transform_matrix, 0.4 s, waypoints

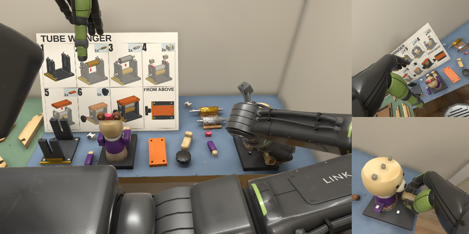R 366 -471 45, 38 -4 -92, -5 -100 2, 15, tips 15 32 124, 24 61 125, 6 63 125, -10 43 56, -22 42 51. L 354 -63 361, 0 0 -100, -100 0 0, 96, tips 15 12 123, 21 -106 124, 4 -106 125, -13 -107 122, -28 -104 102. Camera -109 -205 546, 78 -3 -62, -4 -100 0
right matrix: 0.924 -0.049 0.378 0.366 -0.037 -0.999 -0.037 -0.471 0.380 0.020 -0.925 0.045; gripper: 0.015; thumb: 0.015 0.032 0.124; index: 0.024 0.061 0.125; middle: 0.006 0.063 0.125; ring: -0.010 0.043 0.056; little: -0.022 0.042 0.051
left matrix: 0.000 -1.000 0.000 0.354 -1.000 0.000 0.002 -0.063 -0.002 0.000 -1.000 0.361; gripper: 0.096; thumb: 0.015 0.012 0.123; index: 0.021 -0.106 0.124; middle: 0.004 -0.106 0.125; ring: -0.013 -0.107 0.122; little: -0.028 -0.104 0.102

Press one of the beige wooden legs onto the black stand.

right matrix: 0.926 -0.047 0.375 0.369 -0.037 -0.999 -0.032 -0.469 0.376 0.016 -0.926 0.044; gripper: 0.000; thumb: 0.017 0.060 0.112; index: 0.022 0.049 0.120; middle: 0.005 0.045 0.116; ring: -0.010 0.043 0.055
left matrix: 0.001 -1.000 0.000 0.355 -1.000 -0.001 0.001 -0.064 -0.001 0.000 -1.000 0.361
